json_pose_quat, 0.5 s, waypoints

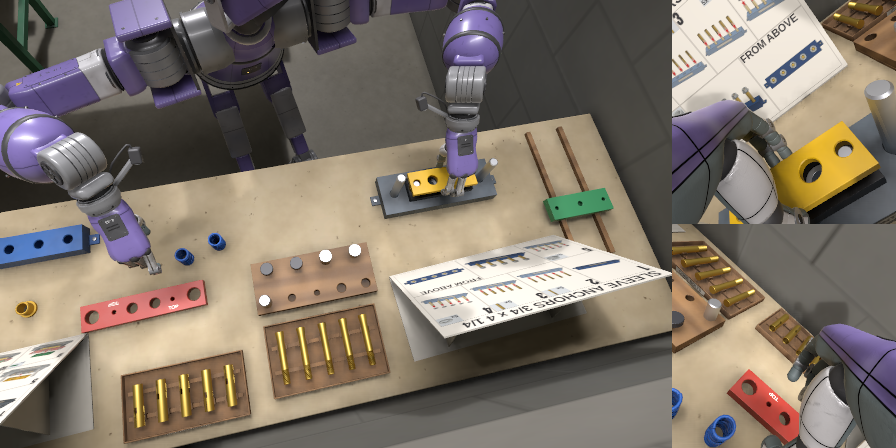R 440 -335 152, 0 0 -100, 100 0 0, 39, tips 15 9 116, 15 84 116, 6 43 74, -10 40 66. L 509 300 81, 1 0 -100, -98 22 -1, 51, tips 15 -14 124, 24 -80 125, 6 -80 125, -11 -43 56. Base. Camera 748 -120 920, -27 16 -95, 41 91 4
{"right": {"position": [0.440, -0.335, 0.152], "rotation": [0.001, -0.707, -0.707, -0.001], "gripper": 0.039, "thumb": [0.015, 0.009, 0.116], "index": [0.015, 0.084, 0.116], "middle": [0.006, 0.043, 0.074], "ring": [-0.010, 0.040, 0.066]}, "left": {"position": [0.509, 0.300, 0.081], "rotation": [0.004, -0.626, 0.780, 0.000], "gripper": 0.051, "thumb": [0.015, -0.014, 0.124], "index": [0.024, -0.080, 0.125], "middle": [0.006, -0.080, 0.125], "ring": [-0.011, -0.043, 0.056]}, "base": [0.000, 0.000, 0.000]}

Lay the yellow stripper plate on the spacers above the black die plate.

{"right": {"position": [0.440, -0.336, 0.152], "thumb": [0.015, 0.009, 0.115], "middle": [0.006, 0.044, 0.075]}, "left": {"position": [0.508, 0.300, 0.078], "rotation": [0.004, -0.626, 0.780, -0.001], "gripper": 0.016, "thumb": [0.016, -0.031, 0.122], "index": [0.023, -0.068, 0.124], "middle": [0.006, -0.067, 0.124], "ring": [-0.010, -0.041, 0.061]}}
